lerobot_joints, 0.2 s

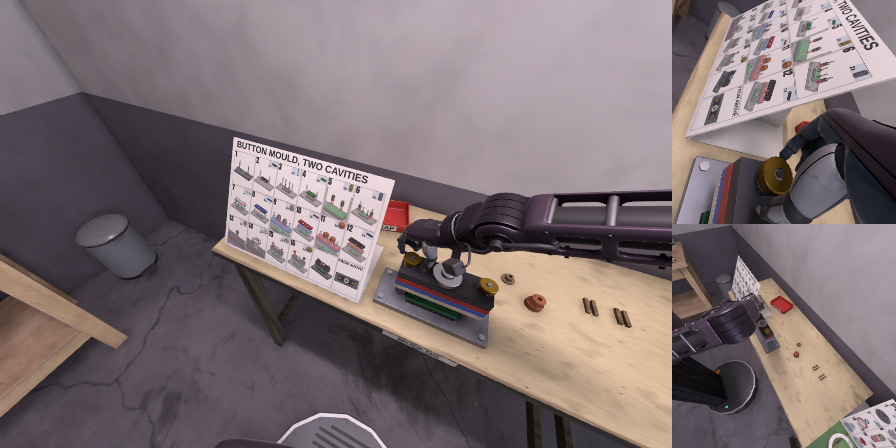R joints 116 27 -128 112 -94 23 -155, 463 18 148, 0 0 -100, 46 89 0, 26, tips 13 13 104, 13 66 106, 5 37 62, -8 34 56, -18 33 50. Torso joints 679. Base. Camera 124 32 562, 63 30 -72, 43 -90 0
{"j1.pos": 115.5, "j2.pos": 26.7, "j3.pos": -128.5, "j4.pos": 111.8, "j5.pos": -93.6, "j6.pos": 22.9, "j7.pos": -155.2, "grip.pos": 32, "thumb_x.pos": 12.6, "thumb_y.pos": 12.8, "thumb_z.pos": 104.4, "index_x.pos": 12.8, "index_y.pos": 65.7, "index_z.pos": 105.6, "middle_x.pos": 4.9, "middle_y.pos": 36.9, "middle_z.pos": 62.1, "ring_x.pos": -8.5, "ring_y.pos": 33.8, "ring_z.pos": 55.6, "little_x.pos": -18.3, "little_y.pos": 33.1, "little_z.pos": 49.9, "t1.pos": 679.4, "forward.pos": 0.0, "left.pos": 0.0, "turn_left.pos": 0.0}

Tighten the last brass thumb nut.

{"j1.pos": 115.5, "j2.pos": 26.6, "j3.pos": -128.5, "j4.pos": 111.8, "j5.pos": -93.7, "j6.pos": 23.0, "j7.pos": -155.0, "grip.pos": 23, "thumb_x.pos": 12.6, "thumb_y.pos": 17.8, "thumb_z.pos": 104.5, "index_x.pos": 12.8, "index_y.pos": 59.7, "index_z.pos": 105.7, "middle_x.pos": 4.8, "middle_y.pos": 37.0, "middle_z.pos": 61.8, "ring_x.pos": -8.5, "ring_y.pos": 33.8, "ring_z.pos": 55.7, "little_x.pos": -18.1, "little_y.pos": 33.1, "little_z.pos": 49.4, "t1.pos": 679.4, "forward.pos": 0.1, "left.pos": 0.0, "turn_left.pos": 0.0}
